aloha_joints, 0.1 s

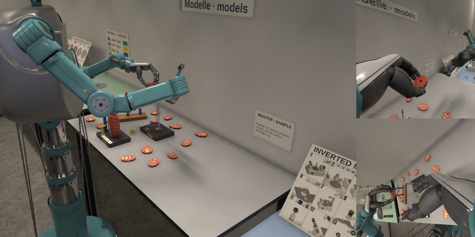R joints 37 14 -3 69 75 -100 53, 478 -122 326, -47 88 -5, 59 26 -77, 70, tips 15 5 125, 22 89 126, 4 89 125. L joints 9 17 -24 117 27 -44 36, 465 40 318, 27 -70 -66, -92 1 -38, 31, tips 14 -19 124, 21 -65 126, 4 -66 126. Torso joints 505. Base. Camera 216 -1343 750, 24 88 -41, 96 -26 0
[0.157, 0.300, -0.415, 2.047, 0.472, -0.760, 0.637, 0.32, 0.014, -0.019, 0.124, 0.021, -0.065, 0.126, 0.004, -0.066, 0.126, 0.645, 0.243, -0.058, 1.207, 1.305, -1.749, 0.928, 0.73, 0.015, 0.005, 0.125, 0.022, 0.089, 0.126, 0.004, 0.089, 0.125, 0.505, 0.000, 0.000, 0.000]

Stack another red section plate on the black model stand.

[0.119, 0.252, -0.423, 2.038, 0.478, -0.652, 0.638, 0.17, 0.014, -0.029, 0.123, 0.021, -0.060, 0.124, 0.004, -0.062, 0.124, 0.622, 0.211, -0.067, 1.143, 1.390, -1.702, 0.958, 0.73, 0.015, 0.005, 0.125, 0.022, 0.090, 0.126, 0.004, 0.090, 0.125, 0.505, 0.000, 0.000, 0.000]
